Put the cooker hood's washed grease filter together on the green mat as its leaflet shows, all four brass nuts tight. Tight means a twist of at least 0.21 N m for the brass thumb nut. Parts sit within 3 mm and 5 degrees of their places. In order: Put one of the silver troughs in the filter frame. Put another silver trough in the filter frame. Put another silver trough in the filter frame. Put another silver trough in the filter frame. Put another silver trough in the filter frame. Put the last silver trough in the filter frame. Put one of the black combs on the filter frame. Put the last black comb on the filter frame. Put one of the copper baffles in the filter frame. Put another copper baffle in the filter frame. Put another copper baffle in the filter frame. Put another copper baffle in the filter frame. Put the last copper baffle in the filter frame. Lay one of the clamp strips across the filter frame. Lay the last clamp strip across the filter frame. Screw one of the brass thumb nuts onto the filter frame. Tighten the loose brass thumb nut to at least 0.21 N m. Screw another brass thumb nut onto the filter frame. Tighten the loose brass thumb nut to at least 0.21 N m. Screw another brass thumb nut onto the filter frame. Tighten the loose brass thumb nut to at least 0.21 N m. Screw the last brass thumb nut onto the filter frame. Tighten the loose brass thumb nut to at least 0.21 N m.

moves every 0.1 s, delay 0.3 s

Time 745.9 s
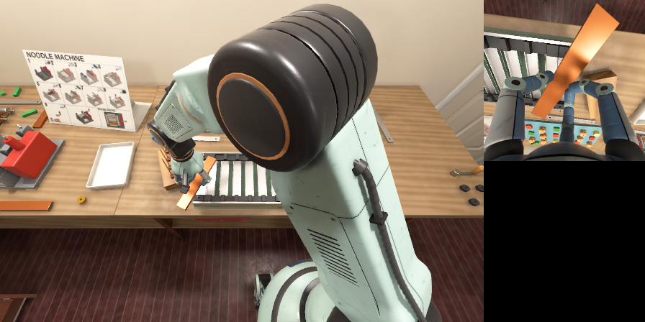C557 R462646330503600500408503538022t500473646i504514640m494514640e511526289 E500557

R507525508500489499500
R501516501501495499500
hold
R500500500500500500500
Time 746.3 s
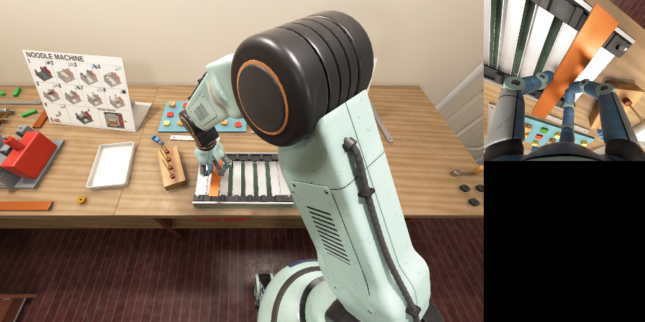C557 R475655344505600499400505499022t500473646i504514640m494514640e514530298 E500557

hold
hold
R498500508500500501500
R497501514499500502500
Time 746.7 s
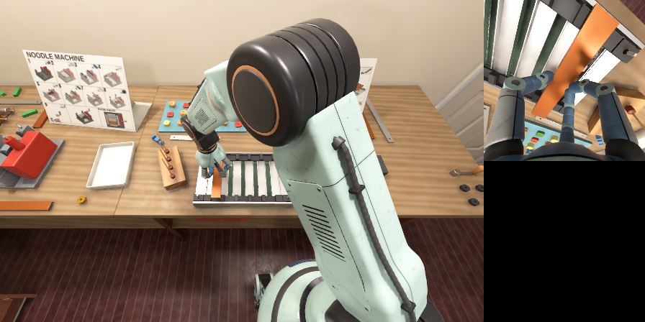C557 R476657344505600499400505497022t500473646i504514640m494514640e513532300 E500557

R498501511
hold
hold
hold
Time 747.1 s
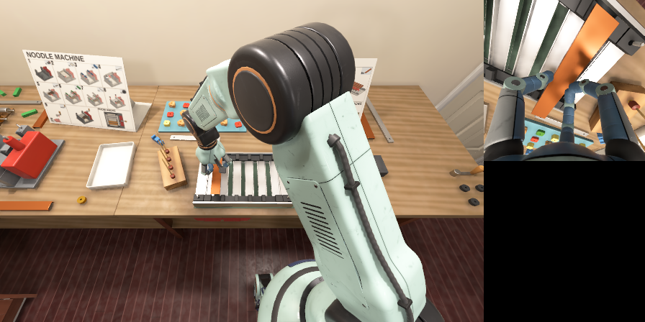C557 R475657347504600499400504497022t500473646i504514640m494514640e513534302 E500557

R501499492501501501500
R501499485501501502500
R500499488
R500500495
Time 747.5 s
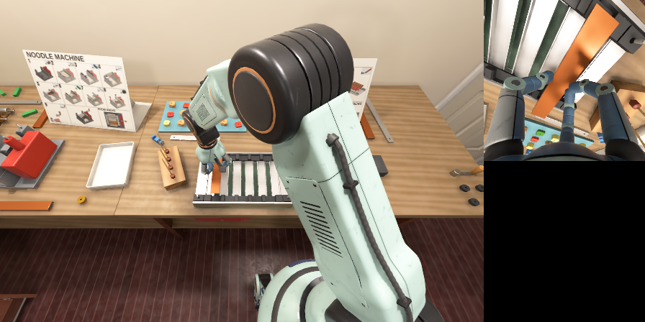C557 R475658347503600499400503497022t500473646i504514640m494514640e513534302 E500557

R500500500499500500500
hold
hold
R500502500
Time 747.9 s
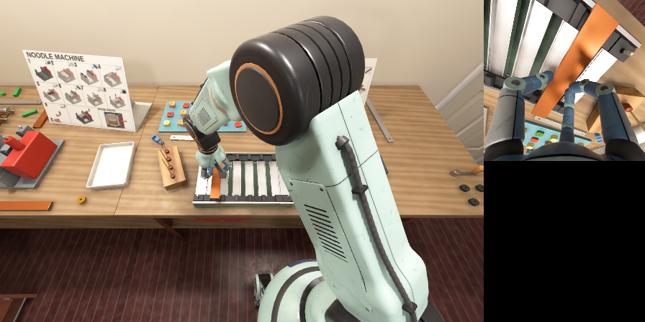C557 R475657343502600499400502498022t500473646i504514640m494514640e514532300 E500557

R500505500500499500500
R500510501
R500513501
R500512500
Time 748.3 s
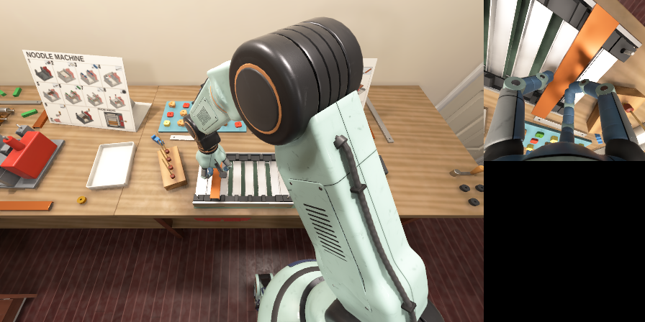C557 R475658344502600498400502497022t500473646i504514640m494514640e514532300 E500557

R500508500
R500505500
R500503500
hold
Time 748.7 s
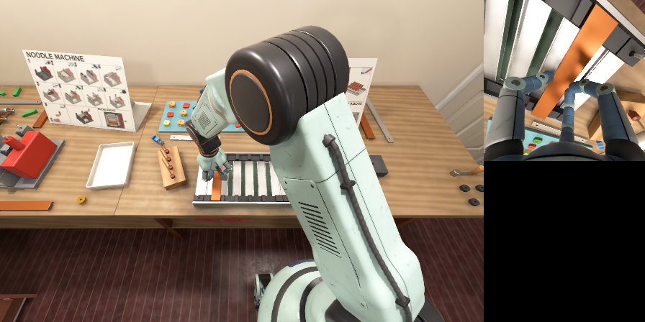C557 R475663344502600498400502497022t500473646i504514640m494514640e512535302 E500557

hold
Rt500528486i483485486m517485486
Rt500510496i494493496m506494496
Rt500499500i501500500m499500500
Rt500497500i503501500m498501500
Rt500495500i504502500m496502500
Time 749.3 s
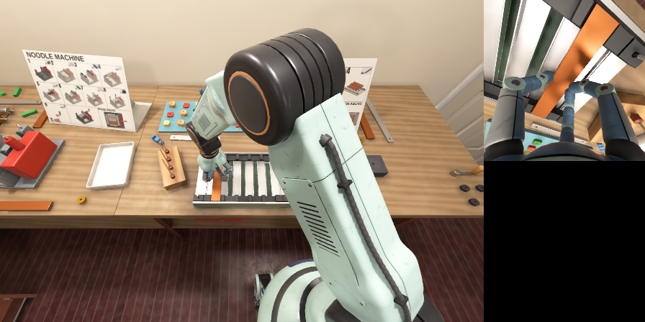C557 R475664344502600498400502497023t500473646i504515640m494515640e512536303 E500557

Rt500494500i513504504m488504503
Ri517501505m483501505
Rt500500499i516500505m485500505
Rt500502500i510499503m491499503
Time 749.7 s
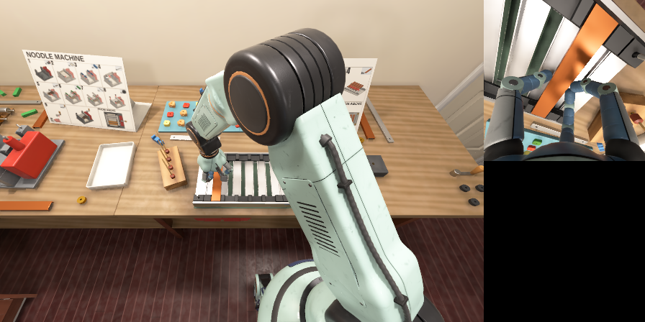C557 R475664344502600499400502497029t500469647i507516640m491516641e512535303 E500557

Ri506500501m495500501
Ri503500501
R500498500m498500500
R500496500
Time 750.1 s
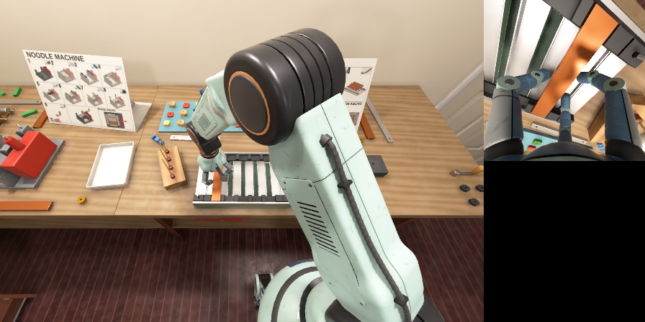C557 R475664344502600499400502497047t500466646i525517646m475517646e512535303 E500557

R500493500i501499500
R500488500
R500477500
R500468500
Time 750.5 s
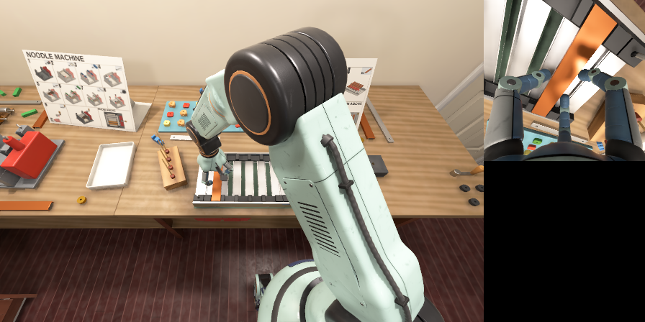C557 R475663344502600499400502497050t500467647i528517647m472517646e512535302 E500557

R500469500
R500476500
R499488500
R499496500
